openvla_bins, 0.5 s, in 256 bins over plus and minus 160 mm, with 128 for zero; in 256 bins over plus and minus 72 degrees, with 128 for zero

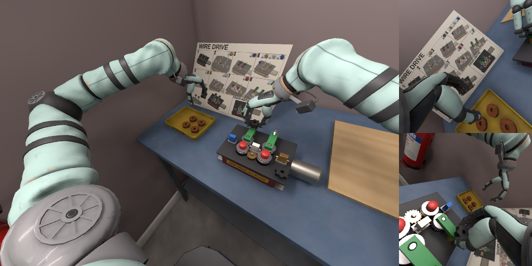R 177 -31 425, 14 71 69, -84 -28 46, 22, tips 12 22 105, 21 56 106, 5 57 105. L -7 -133 521, 13 70 70, -72 56 -42, 48, tips 13 -9 105, 20 -70 105, 5 -70 106. Base. Camera 414, -13 -70 -70

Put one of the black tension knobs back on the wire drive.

128 128 128 142 201 200 21 128 131 126 128 126 127 128 126 127 128 128 128 128 128 128 155 128 128 128 128 128 128 128 128 128 128 128 128
